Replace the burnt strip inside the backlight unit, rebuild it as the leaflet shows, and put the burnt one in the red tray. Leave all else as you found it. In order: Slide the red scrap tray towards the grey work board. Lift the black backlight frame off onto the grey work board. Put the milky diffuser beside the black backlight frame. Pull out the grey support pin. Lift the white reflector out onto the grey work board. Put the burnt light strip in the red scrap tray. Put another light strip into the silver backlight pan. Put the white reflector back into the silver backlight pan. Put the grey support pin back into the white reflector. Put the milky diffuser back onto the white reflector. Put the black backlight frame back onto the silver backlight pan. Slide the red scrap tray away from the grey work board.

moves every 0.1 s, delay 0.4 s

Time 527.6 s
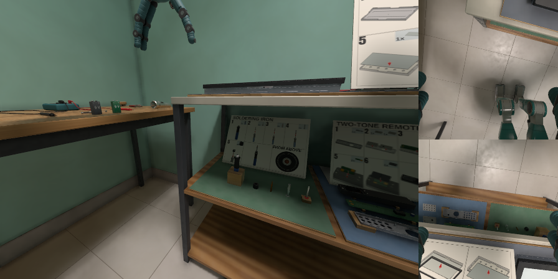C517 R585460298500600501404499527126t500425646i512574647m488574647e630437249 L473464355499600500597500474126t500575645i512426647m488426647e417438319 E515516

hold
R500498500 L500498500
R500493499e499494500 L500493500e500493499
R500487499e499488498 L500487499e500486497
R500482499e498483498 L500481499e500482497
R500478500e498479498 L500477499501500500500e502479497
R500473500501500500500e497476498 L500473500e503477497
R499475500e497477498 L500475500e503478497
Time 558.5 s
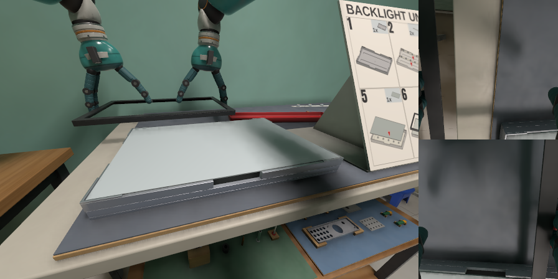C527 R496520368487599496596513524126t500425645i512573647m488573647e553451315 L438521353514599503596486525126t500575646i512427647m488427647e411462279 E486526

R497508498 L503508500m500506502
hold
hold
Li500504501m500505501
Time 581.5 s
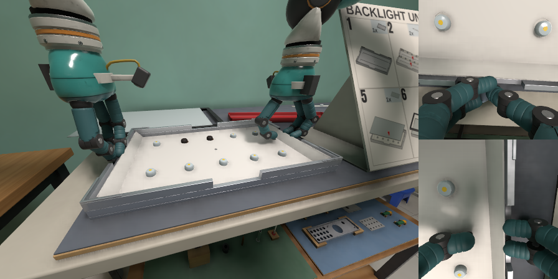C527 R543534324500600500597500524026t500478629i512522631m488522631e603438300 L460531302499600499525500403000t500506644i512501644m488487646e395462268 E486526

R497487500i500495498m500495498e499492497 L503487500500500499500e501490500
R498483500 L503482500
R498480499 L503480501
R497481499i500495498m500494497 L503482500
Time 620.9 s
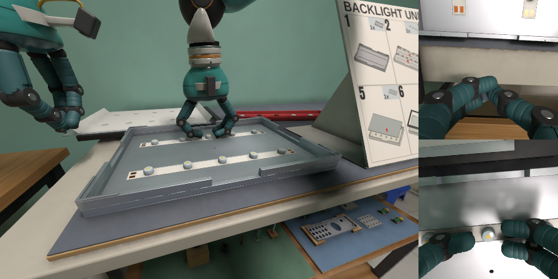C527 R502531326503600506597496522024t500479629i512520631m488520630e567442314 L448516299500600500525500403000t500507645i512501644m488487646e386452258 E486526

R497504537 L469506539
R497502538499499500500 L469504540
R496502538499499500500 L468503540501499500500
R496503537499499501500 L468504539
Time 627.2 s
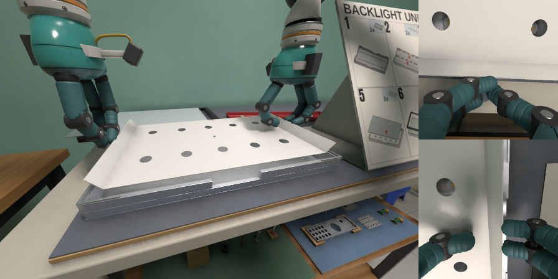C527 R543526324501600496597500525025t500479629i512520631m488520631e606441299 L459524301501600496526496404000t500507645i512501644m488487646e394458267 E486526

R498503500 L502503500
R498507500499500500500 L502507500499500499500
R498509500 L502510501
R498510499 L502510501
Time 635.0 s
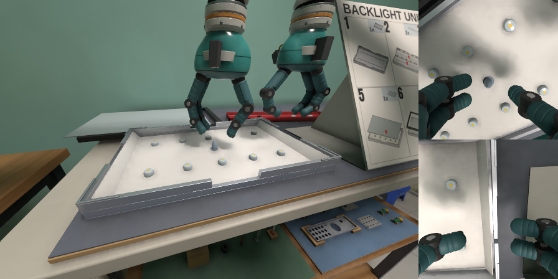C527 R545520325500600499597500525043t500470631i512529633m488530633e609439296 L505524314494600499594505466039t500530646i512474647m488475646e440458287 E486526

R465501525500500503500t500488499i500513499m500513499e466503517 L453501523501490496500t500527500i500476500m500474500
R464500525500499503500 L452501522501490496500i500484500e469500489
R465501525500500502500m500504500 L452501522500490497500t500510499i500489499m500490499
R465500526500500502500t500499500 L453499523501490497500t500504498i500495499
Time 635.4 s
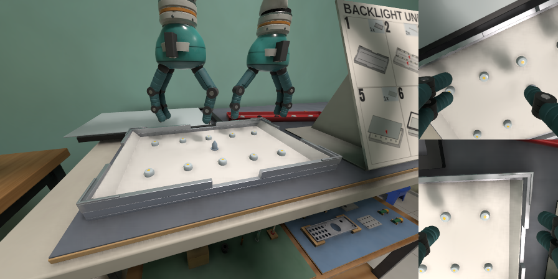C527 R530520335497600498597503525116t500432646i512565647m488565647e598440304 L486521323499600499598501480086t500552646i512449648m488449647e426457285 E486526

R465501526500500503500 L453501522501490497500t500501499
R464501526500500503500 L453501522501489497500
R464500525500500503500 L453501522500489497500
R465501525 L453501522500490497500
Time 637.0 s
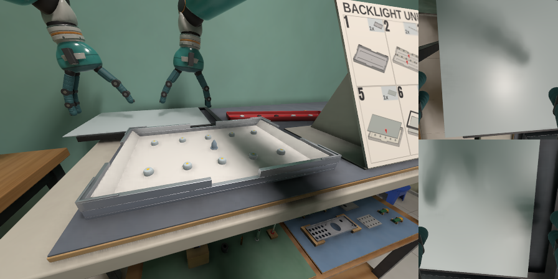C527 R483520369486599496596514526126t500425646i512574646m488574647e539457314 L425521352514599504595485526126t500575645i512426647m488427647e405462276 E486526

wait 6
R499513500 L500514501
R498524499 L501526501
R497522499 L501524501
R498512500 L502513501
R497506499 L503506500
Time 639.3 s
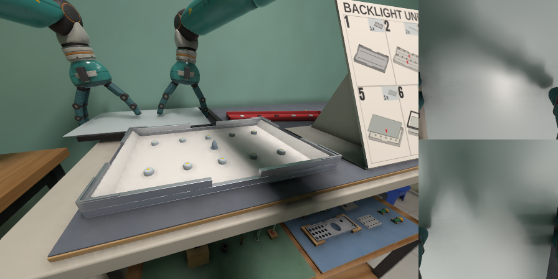C527 R480529368487599496596514526126t500425646i512577646m488576646e536463313 L427530353514599504595485526126t500575645i512424646m488424645e407466277 E486526

R499479499i500495502m500496502 L502479500m500506502
R499480499i500494502 L502480500
R499488499m500495502 L502487500i500505502m500506502
Lm500505502
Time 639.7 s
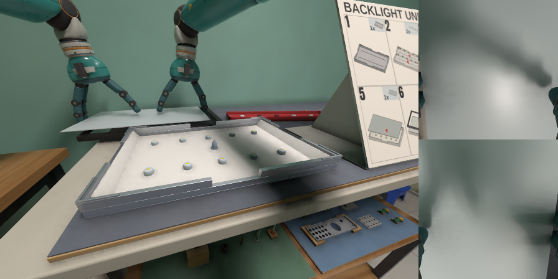C527 R480526368487599496596514526126t500425646i512576646m488575646e536461313 L427527353514599504595485526126t500575645i512424646m488424646e407465277 E486526

R498499499
Rm500495502
Li500505502
R498499499i500494501 Lm500506502
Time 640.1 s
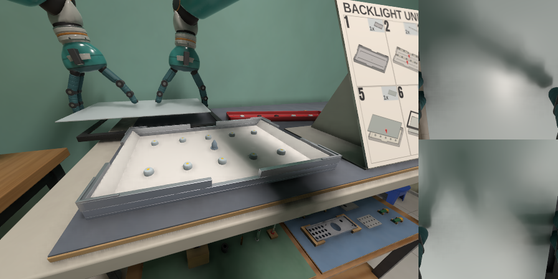C527 R480520368487599496596514526126t500425646i512575646m488575646e536458313 L427521353514599504595486526126t500575645i512426646m488425646e407462277 E486526

hold
L503499501m500506503
hold
R499499498i500495502 L505499499i500505502m500506503
R507500491 L512499492
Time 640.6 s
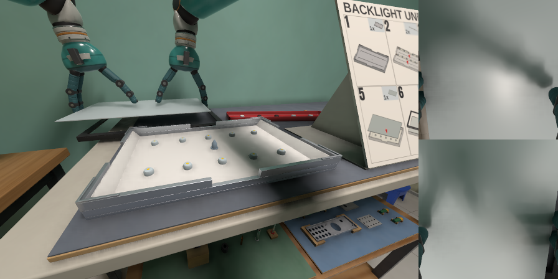C527 R480520368487599496596514526126t500425646i512574646m488574646e536458313 L427521353514599504595486527126t500575645i512426646m488425646e407462277 E486526

R515500483i500495503 L520499485m500507502
R520499479i500494503e542481506 L525498481
R523499476 L528499477m500507502
R530499469 L534500471
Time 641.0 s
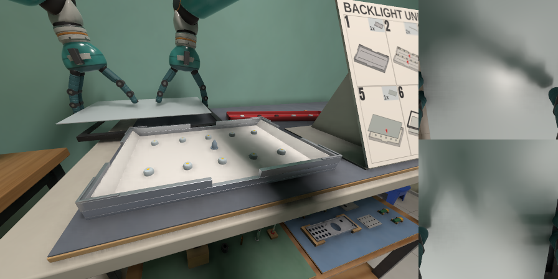C527 R481520367487599496596514526126t500425646i512574646m488574646e537457313 L428521352514599504595486527126t500575645i512425646m488425647e407462277 E486526

R535499464m500494502 L540500466
R537499463i500493503 L542499464e494492495
R537500463 L542499464m500507502
R536499463 L542500464499501499500
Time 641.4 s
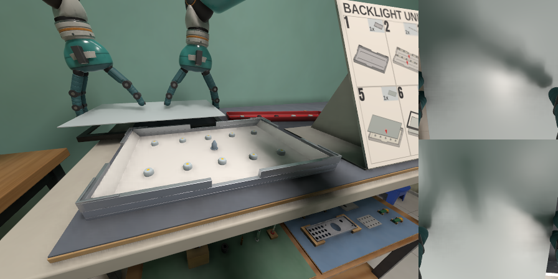C527 R491520358487599497596513526126t500425646i512575646m488575646e555450316 L438521343513599505595486527126t500575645i512426646m488426647e401460273 E486526

R537499463 L541500464
R537499463i500492503e542490482 L542499464i500506503
R537499463499501500500e540491479 L542499464e505498504
R537499463m500494503e540494477 L542499464m500507503e512498509
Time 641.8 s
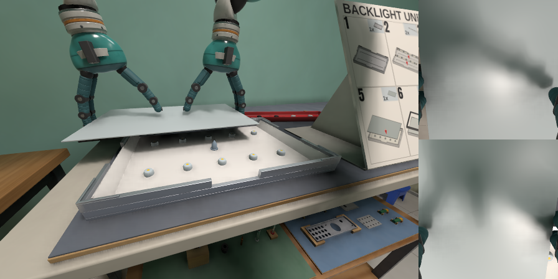C527 R508521342487599497596514526126t500425646i512575646m488575646e578444313 L455522328513599504595486526126t500575645i512426646m488426646e397458270 E486526

R529502470e532498480 L535502471m500508503e514499510
R514505485m500493503 L519504485
R502506495 L506505496i500507502
R497503499i500491502 L502504500
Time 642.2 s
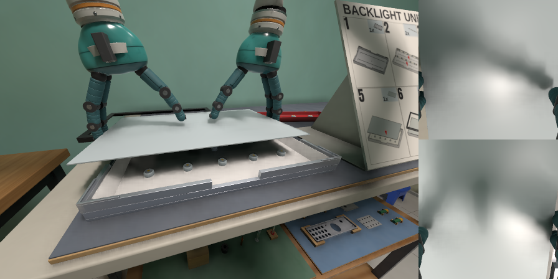C527 R525521326487599497596514525126t500425646i512575647m488574646e597440305 L472522312514599504596486526126t500575645i512425647m488425646e399457272 E486526

Li500507502
Li500507502
Rm500492502 Lm500509503
hold
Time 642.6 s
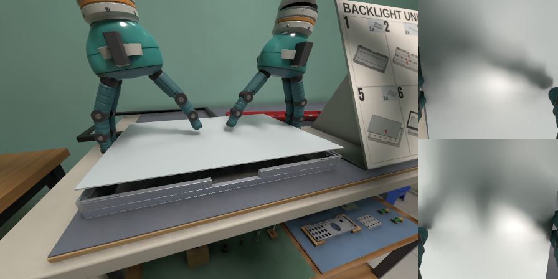C527 R531523321487599496596514525126t500425646i512575647m488575647e606440300 L478524306513599504596486526126t500575645i512426647m488425646e403457274 E486526

Ri500492503
hold
Li500507502
R498501500 L503500501501500499500
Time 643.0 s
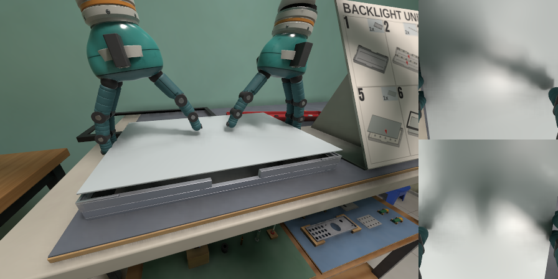C527 R531523321487599496596513525126t500425646i512574646m488574647e605440300 L478524306513599504596486526126t500575645i512426646m488425646e402457274 E486526

R498504501501499501500i500492504 L504503503502500500500m500509503
R498506501502499501500 L504506503502500500500m500509504
R497505500i500491504 L503505502i500507503
R496503500 L502503500
R495501499 L501501500
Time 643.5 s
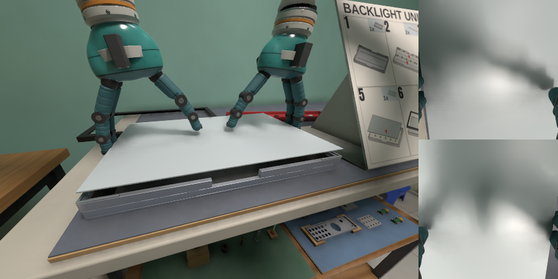C527 R531523321487599496596513525126t500425646i512574646m488574646e605440300 L478524306514599504596486526126t500575645i512426646m488426646e402458274 E486526

R495500499m500492503 L500500500
R496501499500500501500i500490503 L501500500
R497501499 L503500500
R499500497 L505500498
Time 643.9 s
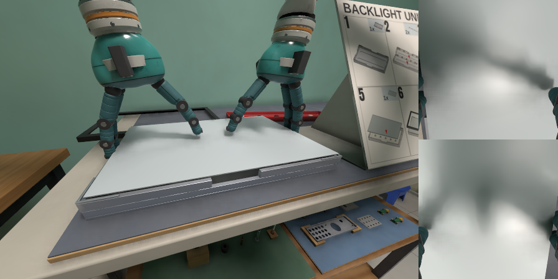C527 R531525321487599498596513526126t500425646i512575647m488574646e605441300 L478527307513599505596486526126t500575645i512426646m488425647e403459274 E486526

R499500496499500501500 Lm500510503
R498501498498500501500 L504500500499500499500
R497501500 L503500501498500499500
L503500501
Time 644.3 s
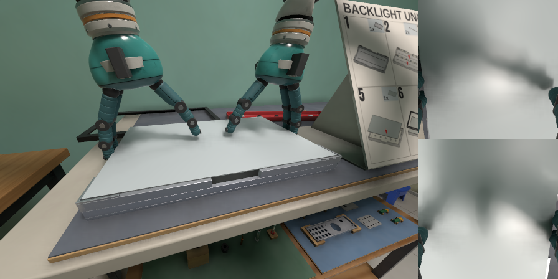C527 R531526321487599498596513525126t500425646i512574647m488574646e605441301 L477527307513599505596486526126t500575645i512426647m488426647e402459274 E486526

hold
Lm500510502
hold
Ri500491502
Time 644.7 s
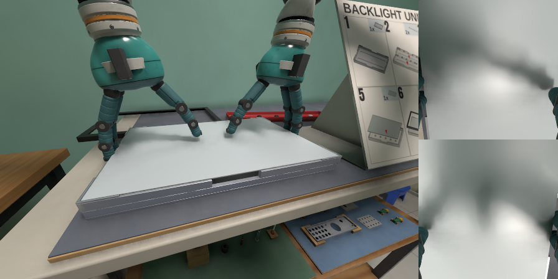C527 R531526321487599496596514525126t500425646i512574647m488574646e605442300 L478527306513599504596487526126t500575645i512426647m488426647e403459274 E486526

Lm500509503
R501500500 L500499500
R510500502i500491503m500493503 L492499498
R515492504 L487492496
R514477504i500499501m500500501 L488477496i500501500m500503502
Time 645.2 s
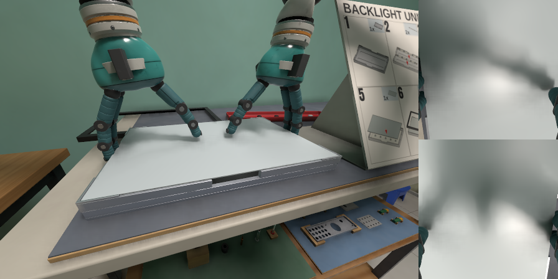C527 R531526321487599496596514525126t500425646i512574647m488574646e605442301 L478527306513599503596487526126t500575645i512426647m488426646e403459274 E486526

R502473510i500506499m500505498 L486473505i500495498m500495499
R484486523i500508498m500506498e481494512 L477485521i500494498m500492498
R471499534e465499524 L470498534
R467503538m500503499 L468503538
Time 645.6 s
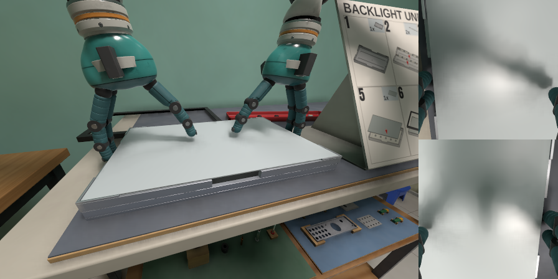C527 R535525322486599496596514525125t500425646i512566649m488568649e608442298 L475526305514599504595486526125t500575645i512432649m488434649e400458272 E486526

R467503537m500501499 L469502538m500498499
R468502536 L470502537
R467502536 L470502537501500500500
R467502537 L469502537
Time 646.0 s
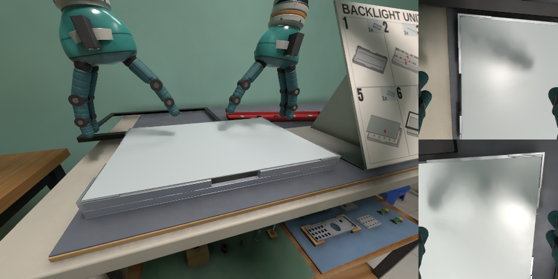C527 R530518331486599496596515525126t500425646i512573647m488573647e602439302 L466519313514599504595486526126t500575645i512427647m488428648e396456269 E486526

R467503537 L468502537
R467502537e450512511 L469502537
R469502535501500500500 L471501535
R472501532 L475501531
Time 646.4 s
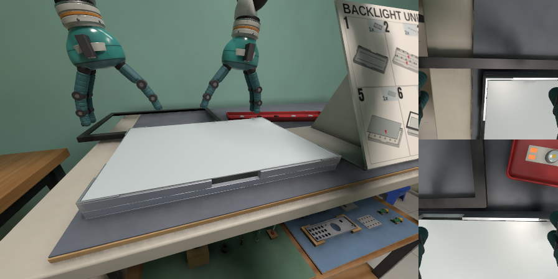C527 R515519347486599496596515525126t500425646i512573647m488574647e584444311 L452520330514599503595485526126t500575645i512427647m488426647e397458270 E486526

R476502528 L477502528
R484501519501500500500 L484501519
R493500508 L494500508
hold
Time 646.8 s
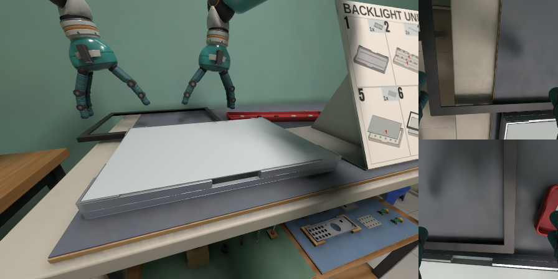C527 R501520363486599495596515525126t500425646i512573647m488574647e563450316 L438521346515599503595485526126t500575645i512427647m488426647e403461274 E486526

hold
hold
hold
R499514501 L500514501
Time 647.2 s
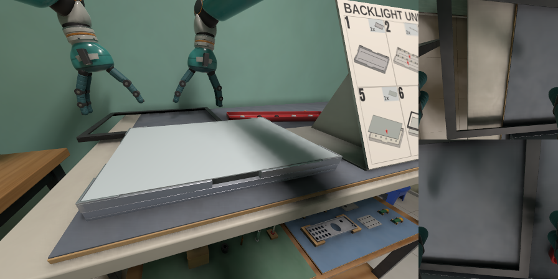C527 R493520371486599495596515526126t500425646i512573647m488574647e548456315 L431521354514599503595485526126t500575645i512427647m488426647e410462278 E486526

R498527501 L500527501
R498526501 L501526501
R498514500 L501514501
R497506499 L503506501
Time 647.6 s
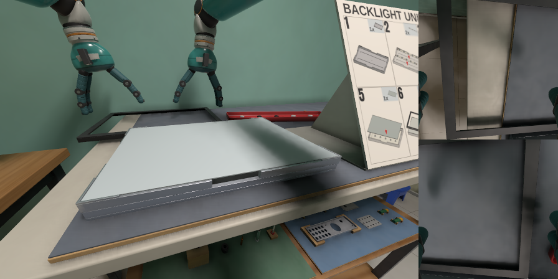C527 R493520371486599496596514526126t500425646i512573647m488574647e548456316 L432521354514599504595485526126t500575645i512427647m488426647e410462278 E486526

R495502498 L505502501500499500500
R494501498 L506500502
R494501499 L505500501
L503500501
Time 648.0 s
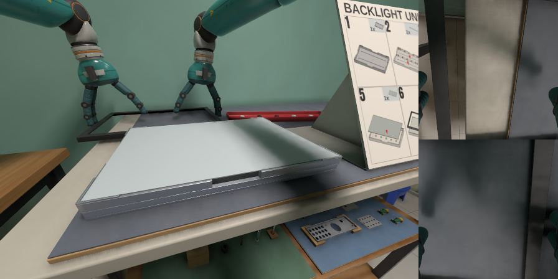C527 R493529371486599496596514526126t500425646i512573647m488574647e546461315 L432530355514599504595485526126t500575645i512427647m488426647e411467279 E486526

hold
Ri500497501 Lm500502501
Ri500496501m500497502 L501500500
Rm500496502 Lm500503501
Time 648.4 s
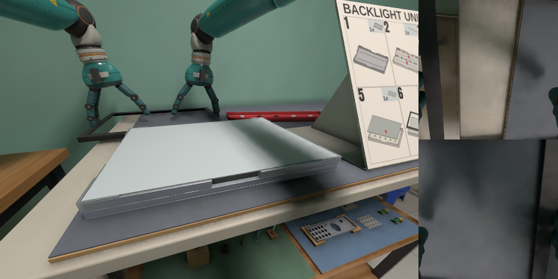C527 R491530371487599496596514525126t500425646i512576646m488576646e544462315 L434531355514599504595486527126t500575645i512425646m488425646e412467280 E486526

R499498500i500495502 L501499500i500503501m500504501
R499496500i500495502m500495502 L501496500
R498488500i500495502 L501488500i500504501m500504502
R498480499i500495502m500495502 L501480500m500504502
R499476499i500495502 L501476500m500505502
R499478499m500495502 L502478500i500504502
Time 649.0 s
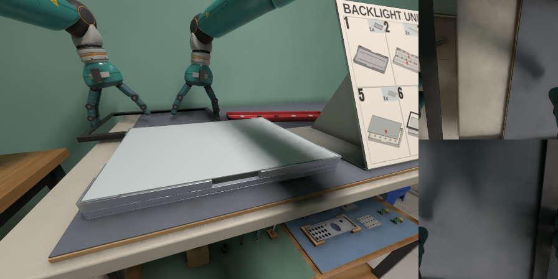C527 R491530371487599496596514525126t500425646i512576646m488576646e544462315 L434531355514599504595486527126t500575645i512424646m488424646e412467280 E486526

R498485500i500495502 L502487500i500504502m500505502
Rm500495502 L501495501i500505502m500505502
Lm500506502
Ri500495502
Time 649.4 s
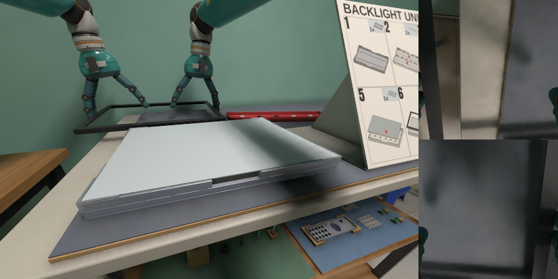C527 R491523371487599496596514525126t500425646i512575646m488575646e545458315 L434524355514599504595486527126t500575645i512425646m488424646e412463280 E486526

L502499500i500505502m500506502
Rm500495501
Ri500494502
Li500505502m500506503
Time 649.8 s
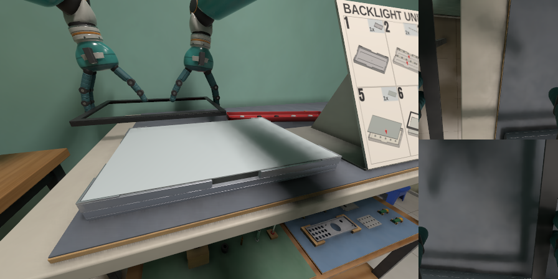C527 R491520371487599496596514525126t500425646i512574646m488575647e545456315 L434521355514599504595486527126t500575645i512425646m488425646e412462280 E486526

Rm500494502
R499499497 L503500499
R507499488m500495502 L511500489
R516499478 L520499479i500506502m500507502
R522499471 L526499473e480493488
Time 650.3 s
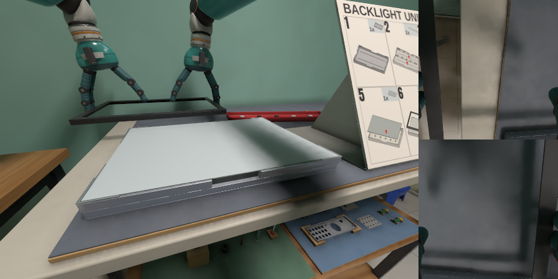C527 R491520371487599496596514525126t500425646i512574646m488574646e545456315 L434520355514599504595486527126t500575645i512425646m488425646e412462280 E486526

R526499466499500500500i500495503e547480497 L530499468m500507502
R528499462 L533499464499501499500
R530498461i500494503 L534500463
R531499461m500494503 L535500463
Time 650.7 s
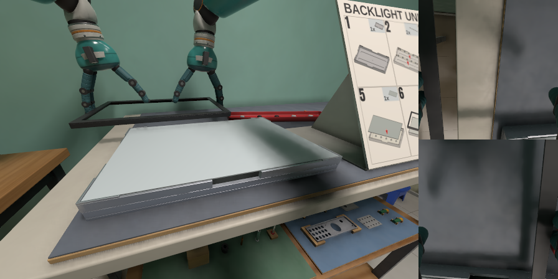C527 R495520366487599496596514525126t500425646i512574646m488574646e555453316 L438520350513599504595486527126t500575645i512425646m488425647e407461277 E486526

R530499461i500493502 L535500463
R530498461 L534500463
R529498461498500500500e536489483 L534499463
R530499461i500493502 L535499463i500505502
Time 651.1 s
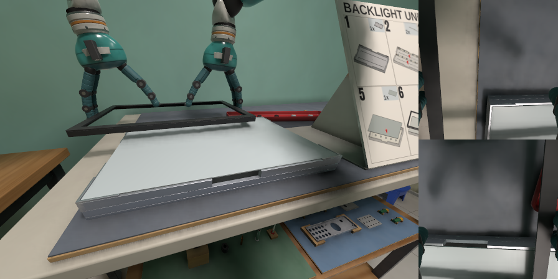C527 R508520351487599496596513525126t500425646i512575647m488575646e576445314 L451520335513599503595486526126t500575645i512426647m488426647e400458273 E486526

R530499462 L535500463499501498500
R526502466m500493502 L530502467
R514501480 L518502481
R502502493 L507503495m500507503
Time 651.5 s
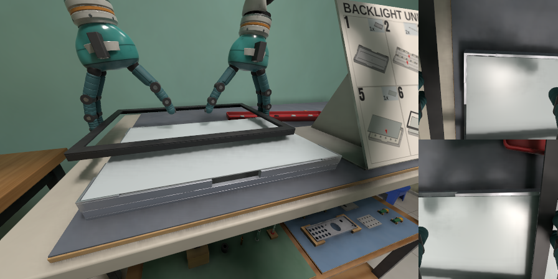C527 R522520335487599496596513525126t500425646i512575647m488575647e594441307 L465521319513599503595486526126t500575645i512426646m488426646e399457271 E486526

R497502499
hold
Li500507503m500508503
hold
